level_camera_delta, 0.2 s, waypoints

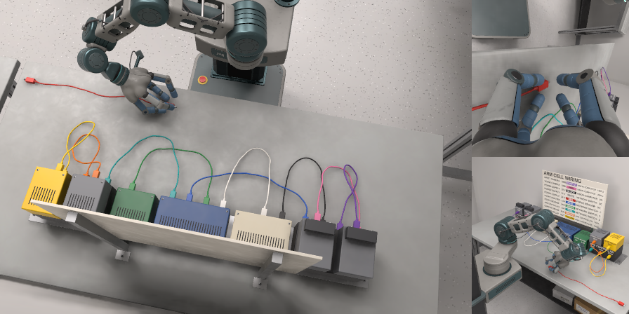R -204 1212 618, 71 69 -13, 35 -51 -79, 40, tips 0 -29 157, 29 0 157, 0 30 158, -30 0 157. Base. Camera 1248, 1 94 34, 100 -1 0

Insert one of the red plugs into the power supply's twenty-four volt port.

R503507499500500500499t500501500i500500500m500500500 B500500500
